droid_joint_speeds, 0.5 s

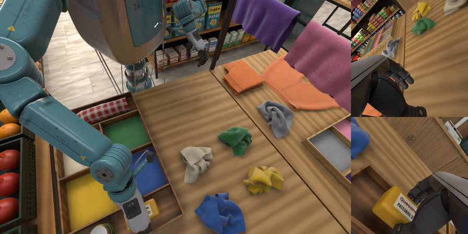R joints 69 65 -88 67 51 -40 58, 537 -572 833, -4 -6 -100, 85 -53 0, 44, tips 14 16 124, 21 75 125, 4 75 125. L joints 31 28 -65 134 2 -100 63, 349 74 873, 0 0 -100, -99 13 0, 49, tips 15 -15 124, 21 -79 125, 4 -79 125. Torso joints 323. Base. Camera 605 -533 1379, -26 47 -85, 84 54 4

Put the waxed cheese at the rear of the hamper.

[-0.11, -0.09, 0.00, -0.13, -0.07, 0.11, 0.09, 0.69, 0.000, 0.000, 0.000, 0.000, 0.000, 0.000, 0.000, 0.000, 0.000, 0.00, 0.00, 0.00, 0.00, 0.00, 0.00, 0.00, 0.49, 0.000, 0.000, 0.000, 0.000, 0.000, 0.000, 0.000, 0.000, 0.000, 0.000, 0.000, 0.000, 0.000]
